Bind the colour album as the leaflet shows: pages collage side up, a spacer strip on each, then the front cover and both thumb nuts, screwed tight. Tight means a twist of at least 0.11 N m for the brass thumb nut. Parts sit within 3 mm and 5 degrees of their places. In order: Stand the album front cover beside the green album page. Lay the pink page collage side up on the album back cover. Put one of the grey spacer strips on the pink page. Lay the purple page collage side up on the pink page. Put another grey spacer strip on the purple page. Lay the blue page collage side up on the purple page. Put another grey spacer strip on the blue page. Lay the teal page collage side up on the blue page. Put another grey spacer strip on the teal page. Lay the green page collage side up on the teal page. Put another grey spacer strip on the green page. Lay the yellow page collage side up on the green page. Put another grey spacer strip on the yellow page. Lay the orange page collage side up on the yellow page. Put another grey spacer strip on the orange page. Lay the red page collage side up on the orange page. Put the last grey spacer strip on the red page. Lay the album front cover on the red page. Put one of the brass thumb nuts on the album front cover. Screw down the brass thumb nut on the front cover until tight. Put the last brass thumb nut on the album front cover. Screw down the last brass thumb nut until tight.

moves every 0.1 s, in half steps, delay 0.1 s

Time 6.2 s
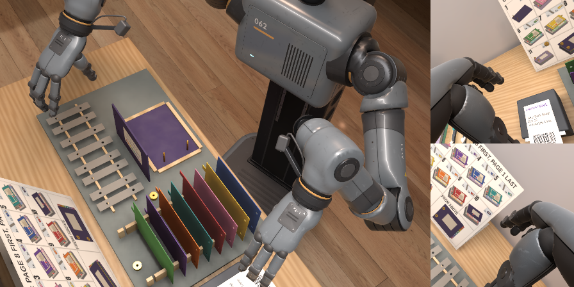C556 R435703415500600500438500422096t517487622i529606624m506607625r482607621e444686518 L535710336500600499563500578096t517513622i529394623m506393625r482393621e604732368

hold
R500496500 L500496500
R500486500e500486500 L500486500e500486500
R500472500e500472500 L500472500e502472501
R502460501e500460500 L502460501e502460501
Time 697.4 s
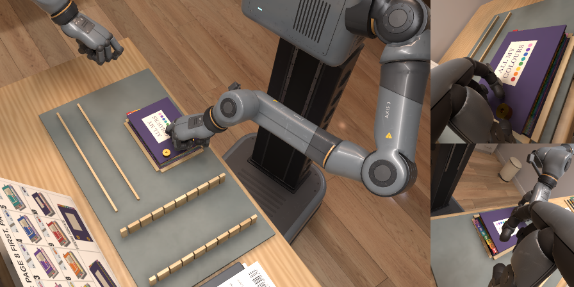C556 R439732468501600500594499465018t517522608i526570609m506544575r487540566e454655543 L497764426498600500600502503018t517478608i526430609m506457574r487459566e597707376

L502500501500464500500e500530525
L502500501500466500500
L501500498500466500500
L501500498498464499500
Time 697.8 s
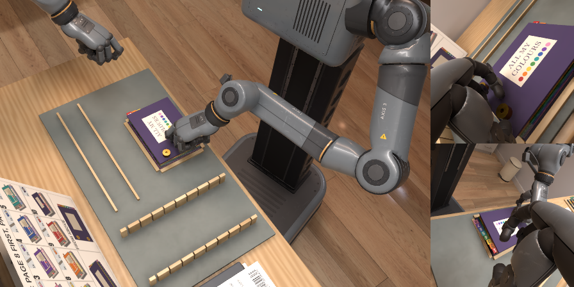C556 R439732468501600500594499465018t517522608i526570609m506544575r487540566e454655543 L497764426498600499597502526018t517478608i526430609m506457574r487459566e596711380

L503502499498464499500
L502500501499466502500
L502500501499466502500
L504502500498466499500e485522531
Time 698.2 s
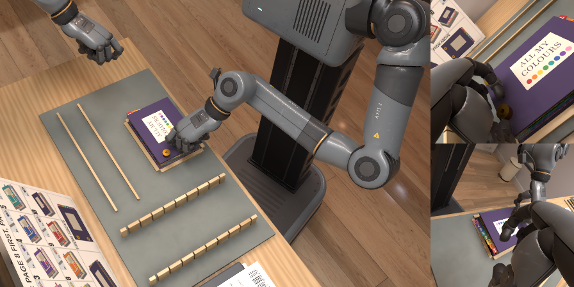C556 R439732468501600500594499465018t517522608i526570609m506544575r487540566e454655543 L497764426498600499586503551018t517478608i526430609m506457574r487459566e595718387

L502500501498464499500e483518530
L502500501500464500500e483520534
L502500501500466500500e485520535
L502500501498466499500e482520536
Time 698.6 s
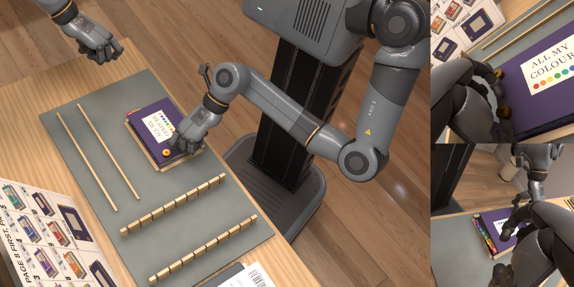C556 R439732468501600500594499465018t517522608i526570609m506544575r487540566e454655543 L498764426498600498570503572018t517478608i526430609m506457574r487459566e592722394

L502498501500466500500e481518538
L502500501500466500500e482516536
L502500501500472500500
L502500501498480499500
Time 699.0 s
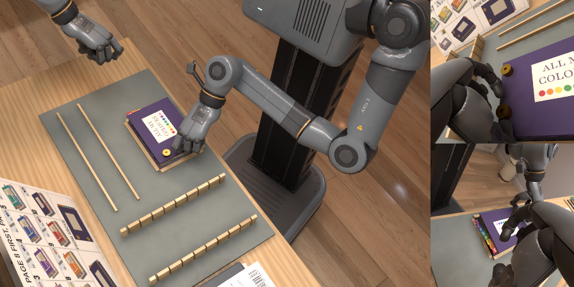C556 R439732468501600500594499465018t517522608i526570609m506544575r487540566e454655543 L498764426499600498548502588018t517478608i526430609m506457574r487459566e588727403

L502502501498490499500
L500500500
hold
hold
Lt500495500i500505500
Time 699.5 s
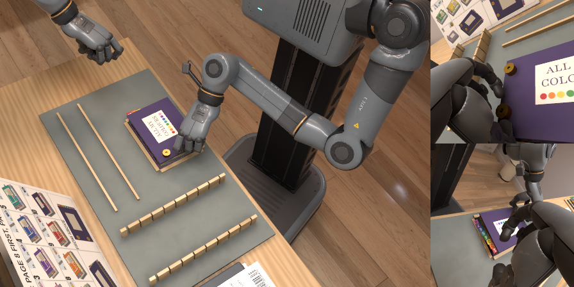C556 R439732468501600500594499465018t517522608i526570609m506544575r487540566e454655543 L498764426499600497544503590018t517478608i526430609m506457574r487459566e587727404

hold
Li499505500
Li499505500
Lt500503500i499505500
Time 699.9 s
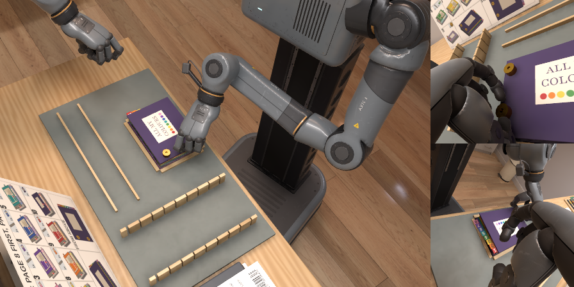C556 R439732468501600500594499465018t517522608i526570609m506544575r487540566e454655543 L498764426499600497544503590011t517473608i526435609m506457574r487459566e587727404

L500502500i499505500
Li499505500
Li499505500
Li499505500
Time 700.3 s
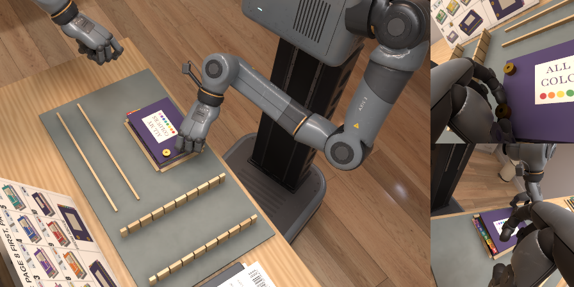C556 R439732468501600500594499465018t517522608i526570609m506544575r487540566e454655543 L498765426499600497544503590010t517476608i525442610m506457574r487459566e587727404

Lt500498499i500502499
Lt501495498i500503497m500500499r500500499
Lt501493498i500505496m500500497r500500497
hold
Lt500499500i500503498m500500497r500500497
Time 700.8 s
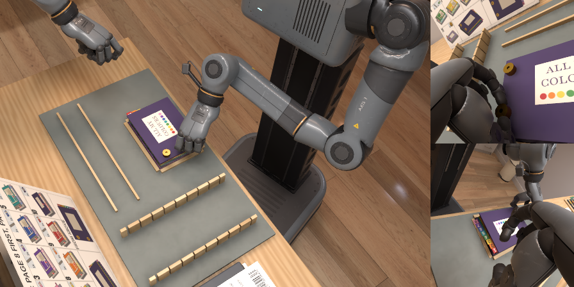C556 R439732467501600500594499465018t517522608i526570609m506544575r487540566e454655543 L498765426499600497544503590006t518472607i525442609m506456572r487459564e587728404

Lt500501500m500500497r500500497
Lm500500497r500500497
Lm500500497
Lr500499498
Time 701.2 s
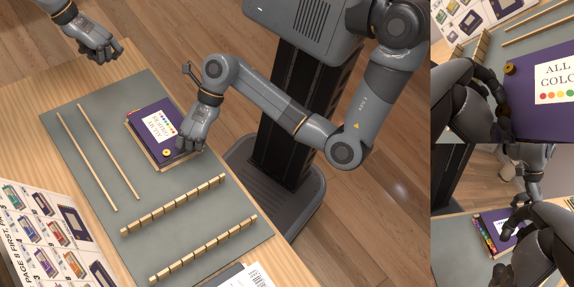C556 R439732467501600500594499465018t517522608i526570609m506544575r487540566e454655543 L498765426499600497544503590007t517473607i525442609m506456568r487459561e587728404

hold
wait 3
L502500501500506500500
L500500500500514500500
L500500500500524500500t500499499i500503499
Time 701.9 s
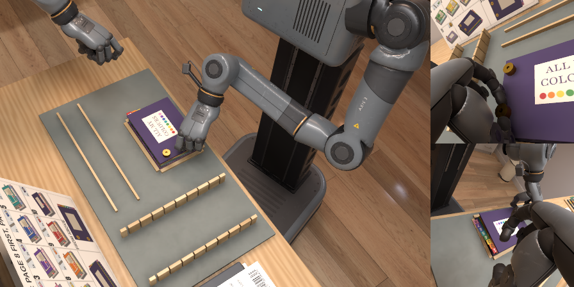C556 R439732468501600500594499465018t517522608i526570609m506544575r487540566e454655543 L498765426499600497545503589007t517473607i525442609m506456567r487458559e588727404

L500498500500532500500m500499499
L500500500500534500500
L500500500502534501500e515480460
L500498500502536501500e515476458
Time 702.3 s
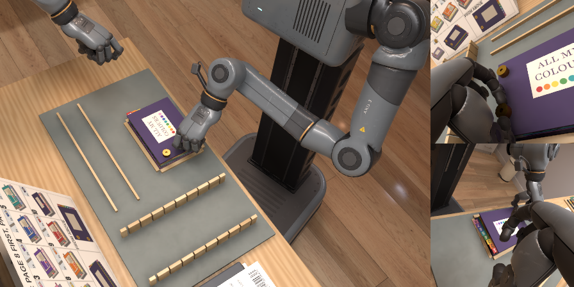C556 R439732467501600500594499465018t517522608i526570609m506544575r487540566e454655543 L498765426499600497565503576007t518473607i525442609m506456566r487458559e592724396

L500498500500536500500
L500500500500534500500t500499500i500504498
L498500499500534500500i500503498
L498500499502534501500i500504498m500500499r500499499
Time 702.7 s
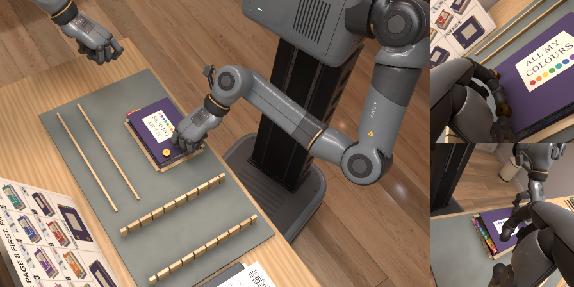C556 R439732468501600500594499465018t517522608i526570609m506544575r487540566e454655543 L498765426498600498583503556007t518473607i525443609m506455566r487458559e594719388

L500500500502534501500t500498499m500500498r500499498
L500498500500536500500t500497499i500505498e508470465
L500498500500536500500t500497498i500506497e505468466
L498500499500534500500t500496498m500500499r500500499e505470471
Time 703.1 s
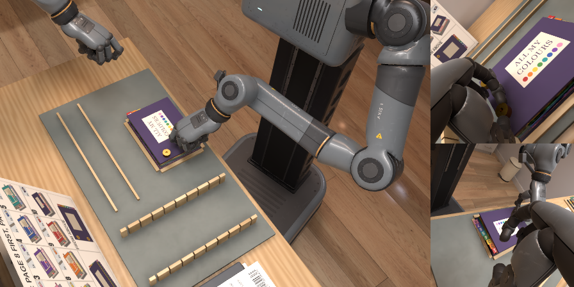C556 R439732468501600500594499465018t517522608i526570609m506544575r487540566e454655543 L497765426498600498595502532006t518472607i525442609m506455565r486457557e596713381

L498500499502534501500t500497498e504470472
L498498499502534501500
L498500499500534500500
L499500502500534500500
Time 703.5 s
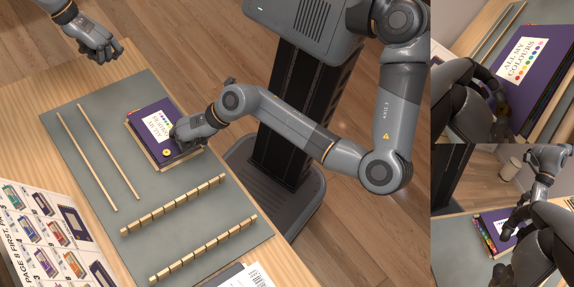C556 R439732468501600500594499465018t517522608i526570609m506544575r487540566e454655543 L497765426497600499599503510006t518471607i525442609m506455564r486457557e597708377

L499500502500534500500
L499500502501534498500
L500500500501534498500t500500499i500505497
L500500500500536500500t500501499i500504497
